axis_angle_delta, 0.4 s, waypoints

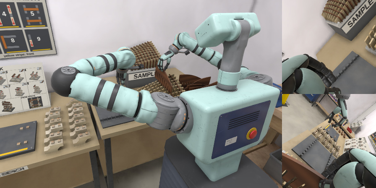R 526 -43 234, 0 6 -100, 7 100 6, 2, tips 12 31 104, 17 46 105, 3 47 105. L 461 242 221, 1 0 -100, -100 0 -1, 12, tips 13 -27 105, 18 -51 105, 3 -52 105. Base. Camera -317 493 658, 77 -36 -52, -40 -91 4

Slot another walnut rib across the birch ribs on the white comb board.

right position: -0.1 0.8 -1.3; rotation: 0.00 0.02 1.00 2.2; gripper: 0.0; thumb: 0.1 0.8 -0.2; index: 0.0 -0.5 -0.2; middle: 0.0 -0.3 -0.1
left position: 0.0 0.0 0.0; gripper: 1.2; thumb: 0.0 0.0 0.0; middle: 0.0 0.0 0.0
base: 0.0 0.0 0.0
